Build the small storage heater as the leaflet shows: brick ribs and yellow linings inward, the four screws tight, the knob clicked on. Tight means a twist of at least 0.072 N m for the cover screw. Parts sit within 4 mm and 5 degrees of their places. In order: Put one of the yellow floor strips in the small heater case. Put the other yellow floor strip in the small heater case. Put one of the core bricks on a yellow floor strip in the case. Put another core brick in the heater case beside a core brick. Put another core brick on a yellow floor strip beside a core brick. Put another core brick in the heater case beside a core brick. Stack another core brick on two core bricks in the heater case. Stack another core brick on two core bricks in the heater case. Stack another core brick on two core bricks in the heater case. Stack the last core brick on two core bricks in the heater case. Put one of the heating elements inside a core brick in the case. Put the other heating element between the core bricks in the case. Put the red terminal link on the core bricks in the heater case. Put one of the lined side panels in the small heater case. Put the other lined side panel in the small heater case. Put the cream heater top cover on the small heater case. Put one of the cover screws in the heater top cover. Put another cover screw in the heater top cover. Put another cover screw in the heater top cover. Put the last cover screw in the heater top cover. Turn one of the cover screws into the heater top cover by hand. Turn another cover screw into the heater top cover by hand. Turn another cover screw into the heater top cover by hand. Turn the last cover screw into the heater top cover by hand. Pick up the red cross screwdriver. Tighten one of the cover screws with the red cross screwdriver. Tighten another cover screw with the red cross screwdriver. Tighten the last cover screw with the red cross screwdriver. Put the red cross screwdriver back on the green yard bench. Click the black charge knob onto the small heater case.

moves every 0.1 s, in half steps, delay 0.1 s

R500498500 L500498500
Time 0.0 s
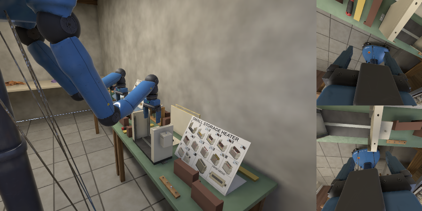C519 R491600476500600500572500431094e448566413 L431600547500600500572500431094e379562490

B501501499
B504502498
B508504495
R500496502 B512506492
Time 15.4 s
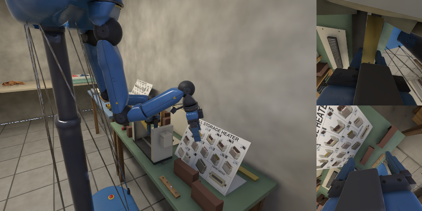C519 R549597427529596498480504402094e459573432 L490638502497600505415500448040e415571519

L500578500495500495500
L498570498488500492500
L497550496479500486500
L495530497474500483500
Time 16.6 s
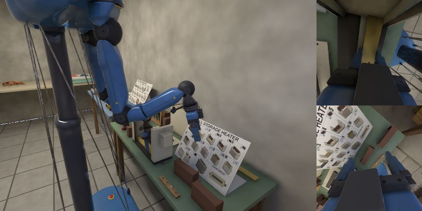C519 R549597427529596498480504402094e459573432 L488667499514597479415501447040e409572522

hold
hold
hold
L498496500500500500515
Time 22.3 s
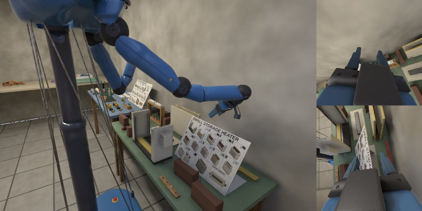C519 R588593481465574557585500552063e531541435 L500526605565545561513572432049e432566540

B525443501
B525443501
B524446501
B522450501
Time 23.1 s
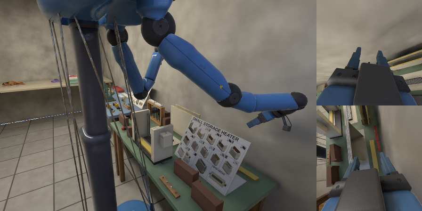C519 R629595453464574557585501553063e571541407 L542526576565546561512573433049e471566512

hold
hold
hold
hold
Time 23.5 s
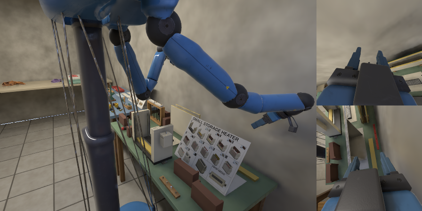C519 R631594451464574557585500553063e574541405 L543526575565545561513573433049e474566510

hold
hold
hold
hold
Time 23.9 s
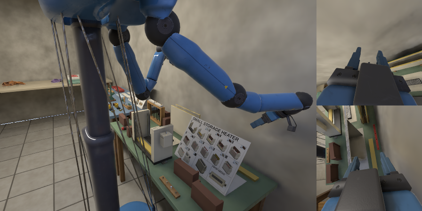C519 R631594452464574557585500553063e574541405 L543526575565545561513573432049e474566510

hold
R496496503 L496498503
R498502500 L498502500
R502508498e500512500 L502508498e500512500
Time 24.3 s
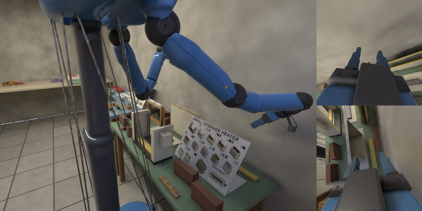C519 R631594452464574557585500553063e574541405 L543526575565545561513573432049e474567510

R502516498e500522500 L502514498e502522502
R502522500e500530500 L502522498e502528502
R500530500e500536500 L500530500e500534500
R498538500e500540500 L498538502e498540498
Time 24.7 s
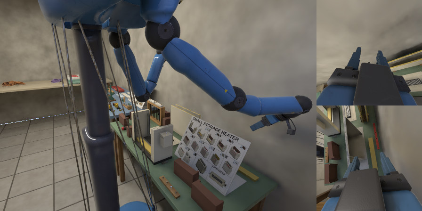C519 R631599451464574557585500553063e574545405 L543530575565545561513573433049e474571510

R498544500e502538500 L498544502e495544495
R500544500e502538502 L498546500e493544493
R500538500e500540500 L500538498e498542498
R500534500e500540500 L500532498e502540502
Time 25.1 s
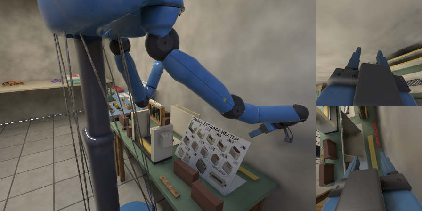C519 R631609452464574557585500553063e574554405 L543541575565545561513573432049e473580509

R500536500e500540500 L500536500e500540500
R500534500e500540500 L500536500e500540500
R500534500e500540500 L500534500e500540500
R500534500e500540500 L498532500e502540502
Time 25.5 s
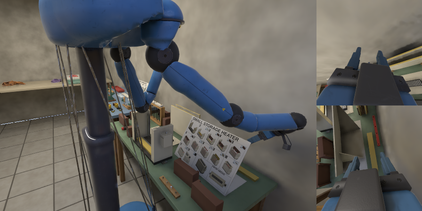C519 R631618452464574557585500553063e574563405 L543550575565545561513573432049e473589509

R500536500e500542500 L498536500e500540500
R500538500e500542500 L500538500e500542498
R498536500e500542500 L500536500e500540500
R500532500e498542500 L500534498e502538502
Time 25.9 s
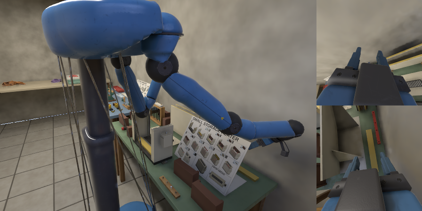C519 R631627452464574557585500553063e574572406 L543559575565545561513573433049e473598509

R500536500e500542500 L500536498e500540500
R500538498e500542500 L500538500e500542498
R500536498e500542500 L500536500e500540500
R500536500e500542500 L500536500e500540500
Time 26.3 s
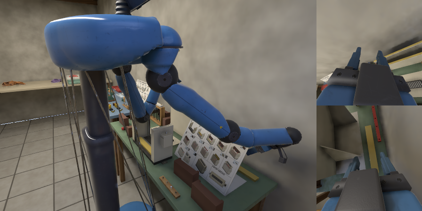C519 R631636452464574557585500553063e574581405 L543568575565545561513573432049e473608509

R498536500e500542500 L500536500e500540500
R498536500e500540500 L498536500e500540500
R500536500e500540500 L498536500e500540500
R500534500e500540500 L500534500e502540502
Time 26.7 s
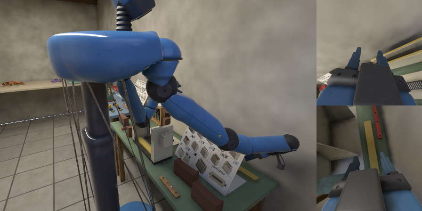C519 R631646452464574557585500553063e574590405 L543577575565545561513573432049e473617509

R500534500e500540500 L500534500e500540500
R500536500e500540500 L500534500e500540500
R500536500e500540500 L500536498e500540500
R500534500e500540500 L500534498e500540500
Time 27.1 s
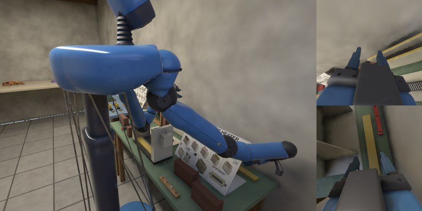C519 R631655452464574557585500553063e574599405 L543586575565545561513573433049e473626509

R500534500e500540500 L498534500e500540500
R500530500e500542500 L498530500e503538504
R500524500e498544498 L500524500e508536509
R500516500e498534498 L500516500e507526507
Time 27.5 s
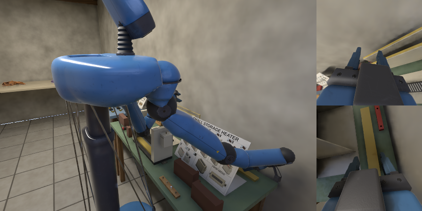C519 R631662452464574557585500553063e574608406 L543594575565545561513573432049e473634509

R500508500e500516500 L500508500e502514502
hold
hold
hold
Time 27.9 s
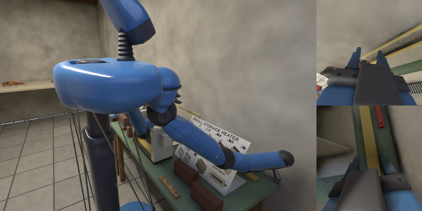C519 R631666452464574557585500553063e574613405 L543597575565545561513573433049e474638510

hold
L500498500
hold
hold
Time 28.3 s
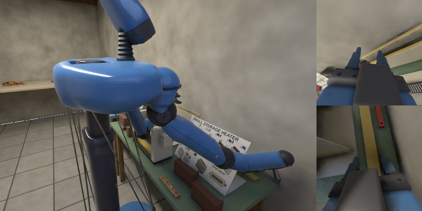C519 R631666452464574557585500553063e574613405 L543598575565545561513573432049e474638510

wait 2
R500498500
R502514508
R505528515
R504524511
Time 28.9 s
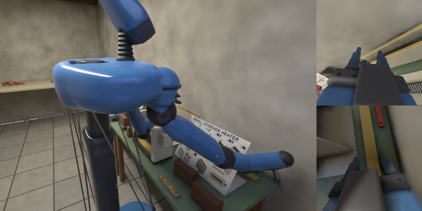C519 R631668452464574557585500553063e574612406 L543598575565545561513573432049e474638510

R503510504500500498500
R500502500
hold
hold
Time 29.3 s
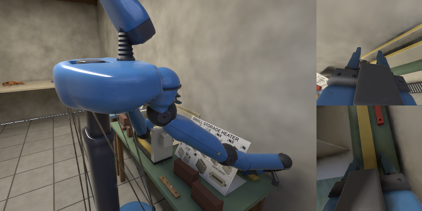C519 R632672454464574557585500553063e576609407 L543598575565545561513573432049e474638510

R500496500500500500460
R498496500500500500460
R500496500500500500460
hold
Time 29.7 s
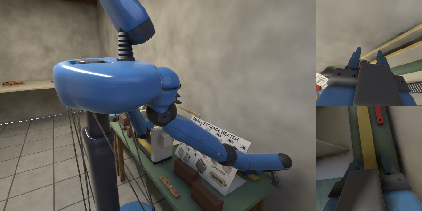C519 R632672454465574557585500553063e576609407 L543598575565545561513573432049e474638510

hold
hold
hold
hold
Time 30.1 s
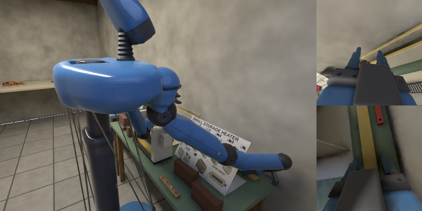C519 R632672454465574557585500553058e576609407 L543598575565545561513573432049e474638510

R498496498500500500460
R498496500500500500460
R500494500
R500488500
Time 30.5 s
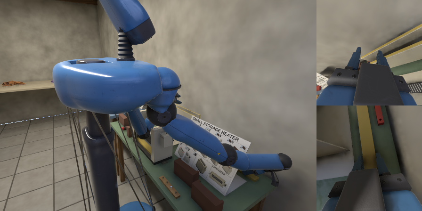C519 R632672454465574557585500553040e576609407 L543598575565545561513573432049e474638510

R500478500
R498466500
R498454500
R500456500
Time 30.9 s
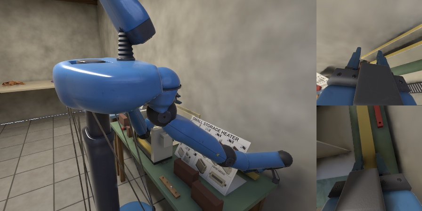C519 R632667454465575557585500553040e575611407 L543598575565545561513573432049e474638510

R500466498
R498480498
hold
hold
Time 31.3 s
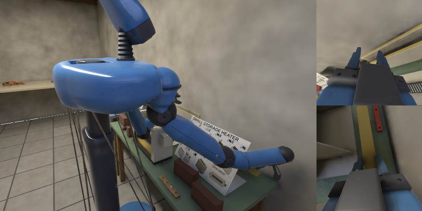C519 R632662454465574557585500553040e574612406 L543598575565545561513573432049e474638510

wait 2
R500494500
R502494502
hold
R502494500
hold
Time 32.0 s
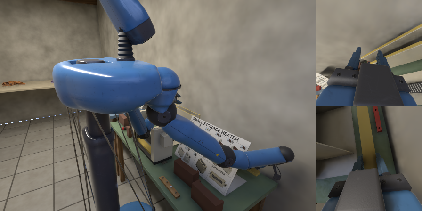C519 R632662454464574557585500553040e575611407 L543598575565545561513573432049e474638510

hold
hold
R504492487500508498500
R510488468498516498500
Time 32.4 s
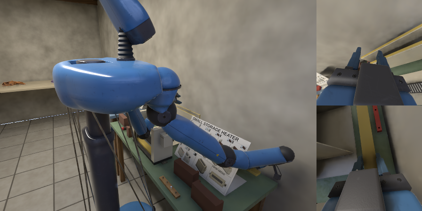C519 R633662454465575557585500552040e575611407 L543598575565545561513573432049e474638510

R513482442493528497500
R513476420491540494500
R503470410493546493500
R494462407495548493500
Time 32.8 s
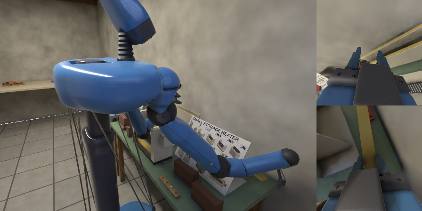C519 R635658439483579559596499529040e568620400 L543598575565545561513573432049e474638510

R483458410495548493500
R472456416497548494500
R462452422499546494500
R453450428499544494500
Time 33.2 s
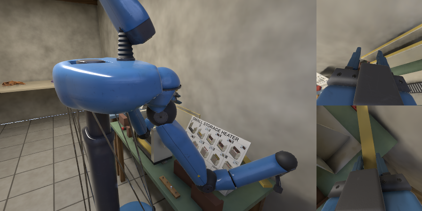C519 R630650420510581557599494491040e553632392 L543598575565545561513573432049e474638510

R444452433501546494500
R440462440505548495500
R442490450509550496500
R452524462514548499500
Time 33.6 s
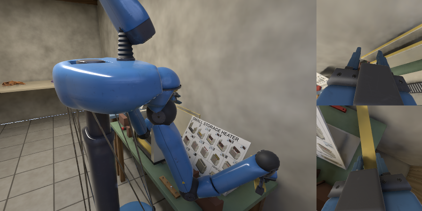C519 R618642405534579550589490456040e536639388 L543598575565545561513573432049e474638510

R472558483517536503500
R492578500515524505500
R499568506511514506500
R499544504507508503500
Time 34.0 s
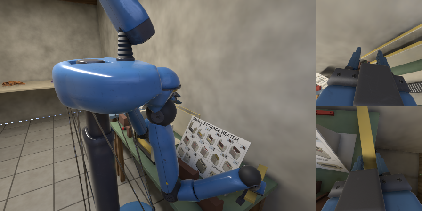C519 R613656402545575549575498434040e517644391 L543598575565545561513573432049e474638510

R498520500502504502500
hold
hold
hold
hold
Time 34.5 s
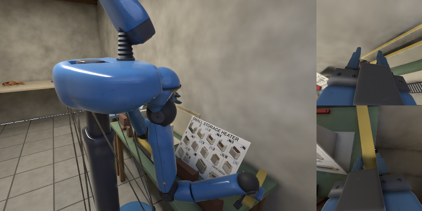C519 R613661402545575549573500432040e514645392 L543598575565545561513573432049e474638510

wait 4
R496494499502502498500
R494498499
R494514499
R498530498
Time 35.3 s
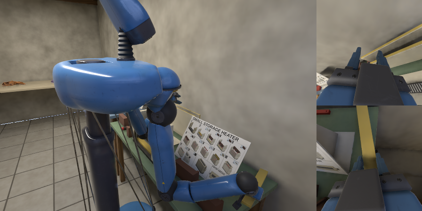C519 R612661402546574549573500432040e512645392 L543598575565545561513573432049e474638510

R500538500500500498500
R500538500
R500526500
R500514500
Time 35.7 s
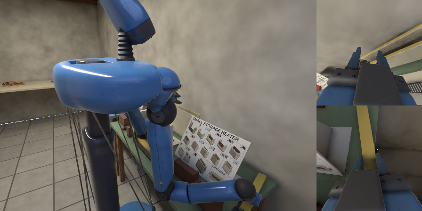C519 R612669402546574549573500432040e509645393 L543598575565545561513573432049e474638510

R498504500
hold
hold
hold
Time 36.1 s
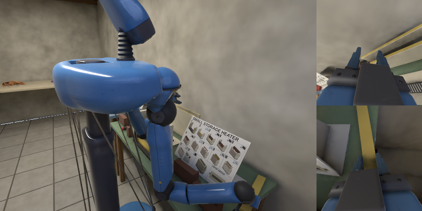C519 R612672402546574549573499432040e509645393 L543598575565545561513573432049e474638510

R500496500500500500514
R500496500500500500509
hold
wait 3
R500484500
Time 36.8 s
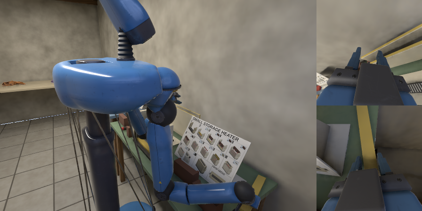C519 R612672402546574549573500432049e509645393 L543598575565545561513573432049e474638510

R500466500
R510442500498498498500
R522418500493492497500
R533404502487488496500
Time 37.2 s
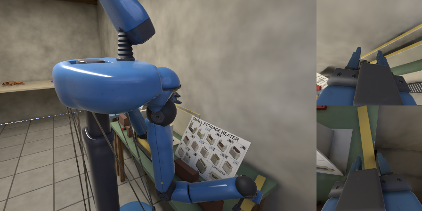C519 R613663402546574548574498433049e511645393 L543598575565545561513573432049e474638510

R537398503485488495500
R541400510483490497503
R545408520482494503500
R550448535484498511509
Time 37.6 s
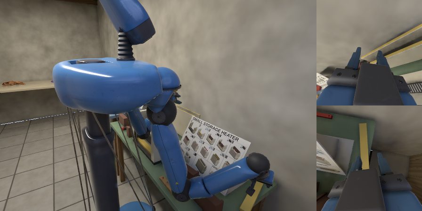C519 R622642404544579543579488440049e528642390 L543598575565545561513573433049e474638510

R555506551486506521500
R550550558486510525515
R538572558488510525500
R523584555488510523505
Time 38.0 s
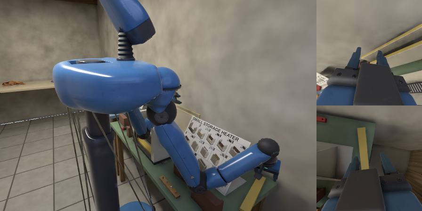C519 R633646415532589532578495437064e545636394 L543598575565545561513573432049e474638510

R512586553486510521500
R505574546487508517500
R501554535490506510500
R498532519493504505500
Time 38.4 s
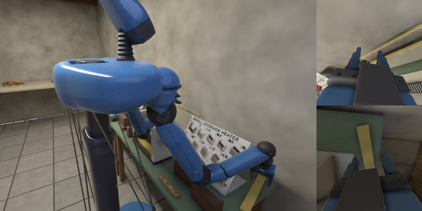C519 R636664426520596521574500432069e549633401 L543598575565545561513573432049e474638510

R497510507
R498498502500500500505
hold
hold
